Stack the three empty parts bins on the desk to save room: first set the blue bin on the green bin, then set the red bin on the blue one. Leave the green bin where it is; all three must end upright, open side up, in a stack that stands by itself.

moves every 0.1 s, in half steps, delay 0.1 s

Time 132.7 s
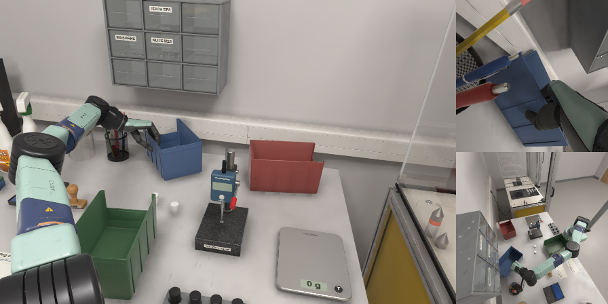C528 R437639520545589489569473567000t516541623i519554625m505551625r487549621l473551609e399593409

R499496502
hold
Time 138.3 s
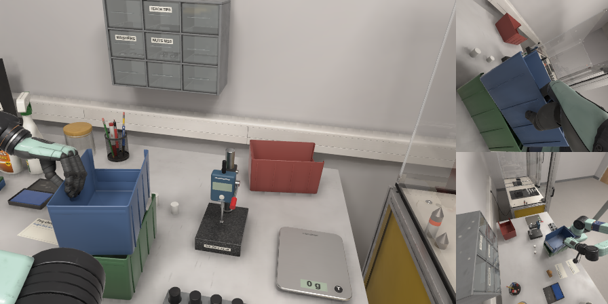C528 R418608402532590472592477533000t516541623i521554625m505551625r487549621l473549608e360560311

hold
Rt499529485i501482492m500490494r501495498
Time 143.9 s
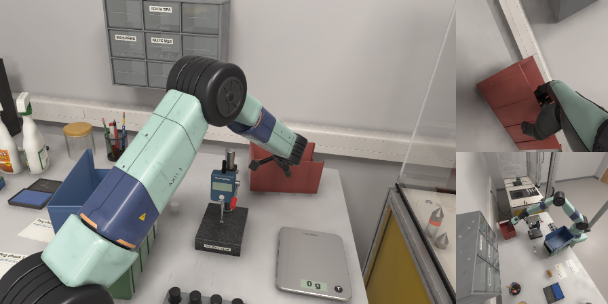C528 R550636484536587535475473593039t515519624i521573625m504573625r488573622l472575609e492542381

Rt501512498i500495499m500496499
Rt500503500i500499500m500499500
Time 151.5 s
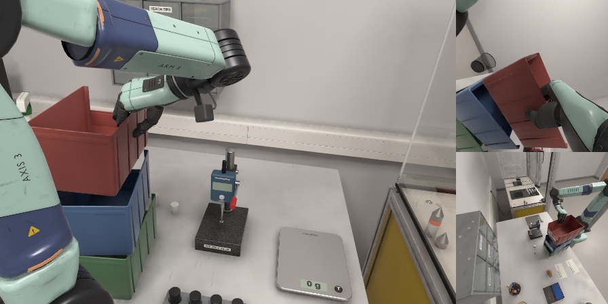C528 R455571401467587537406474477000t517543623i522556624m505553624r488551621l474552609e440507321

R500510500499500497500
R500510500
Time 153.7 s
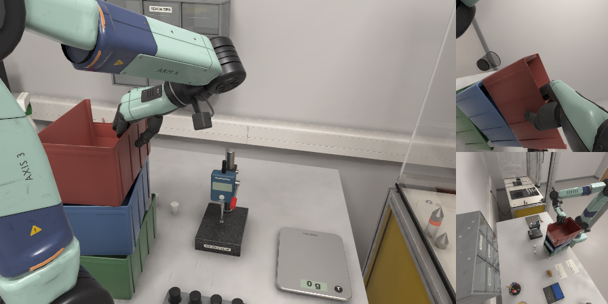C528 R455575402471589536405478476004t517539624i523559625m505556625r488553621l473554608e441507321

R500418500t498467500i499530501m500527501r500528501l501525502
R499398497t499472500m499523501r500529501l500528500
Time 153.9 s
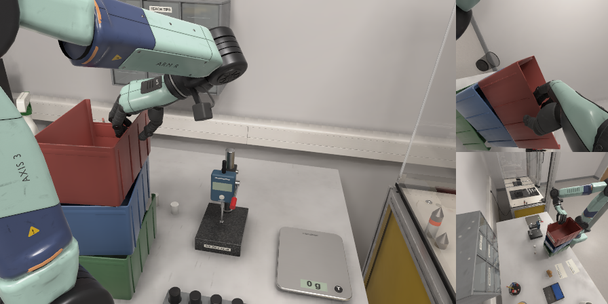C528 R455570401470589536405478476028t516526624i523572625m505566625r488566621l472567609e440507320

R497396486t500485500i499511500m499518500l500519499
R495408470t500495500r500509500
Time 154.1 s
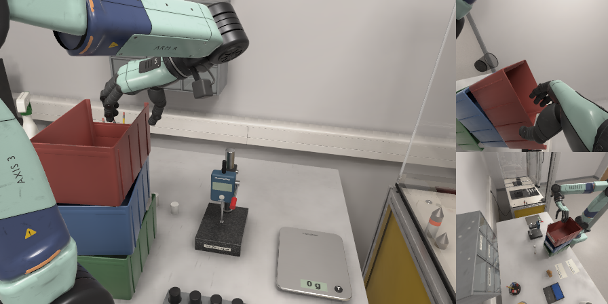C528 R455560401471589536405478476064t515507624i522589626m505583626r488585622l472585610e439508319

R494428463i499500500l500503499
R494448463
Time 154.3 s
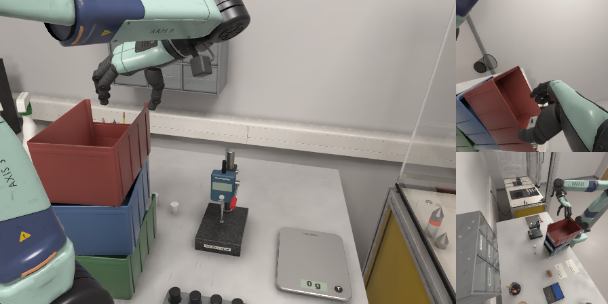C528 R455552398471589536405478476069t515504624i522589625m504588625r488589622l473590609e437508317

R496470474
hold
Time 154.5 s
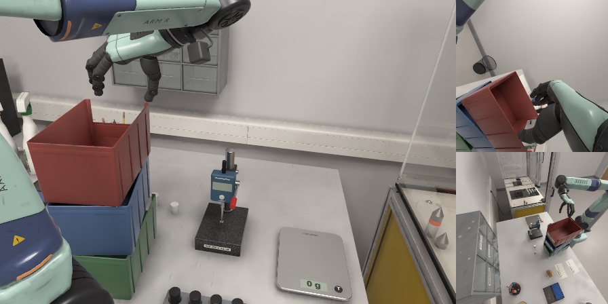C528 R454547395471588536405478476070t515504624i521589626m504589625r488590622l473590609e435508314

hold
hold
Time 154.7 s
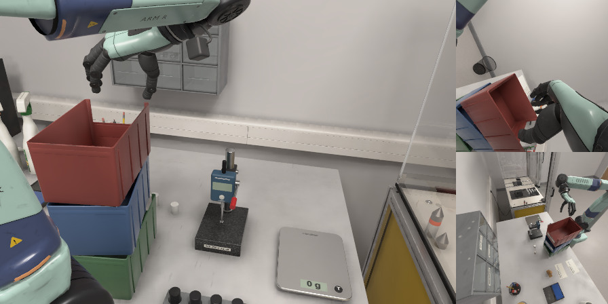C528 R454546394470588536405478476070t515504624i521589626m504589625r488590622l473590609e434509313

hold
hold
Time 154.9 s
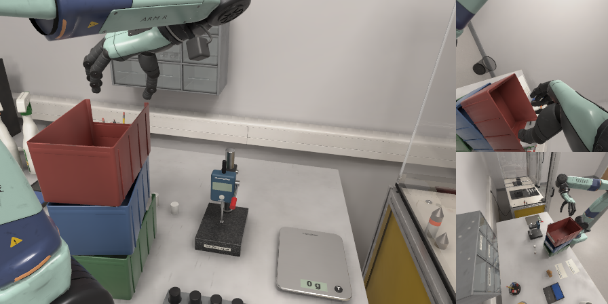C528 R454547394470588536405478476070t515504624i521589626m504589625r488590622l473590609e434509313

hold
hold
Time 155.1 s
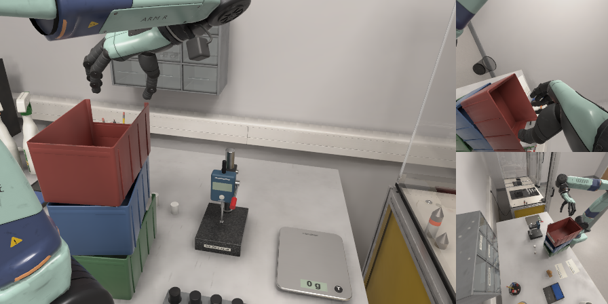C528 R454547394470588536405478476070t515504624i521589626m504589625r488590622l473590609e434509313

hold
hold
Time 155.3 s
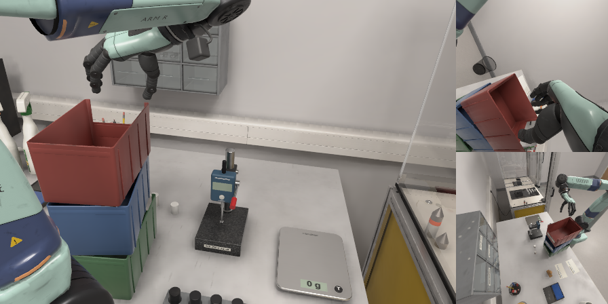C528 R454547394470588536405478476070t515504624i521589626m504589625r488590622l473590609e434509313

done
